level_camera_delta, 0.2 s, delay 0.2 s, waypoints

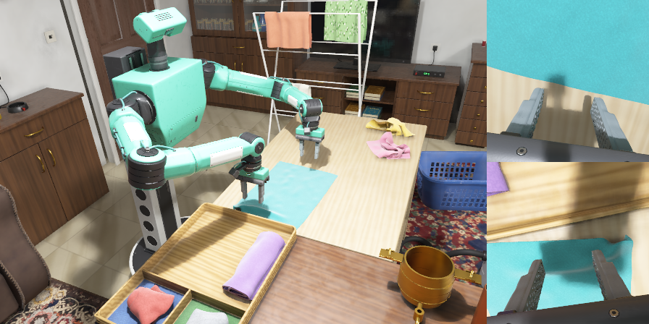R -20 798 1110, -2 100 -4, -87 0 49, 54. L 227 816 1426, -3 100 -6, -89 0 46, 54. Base. Camera 1668, -3 51 86, 100 7 0

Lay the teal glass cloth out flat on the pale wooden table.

R505495497499500500501 L500501500 B500500500
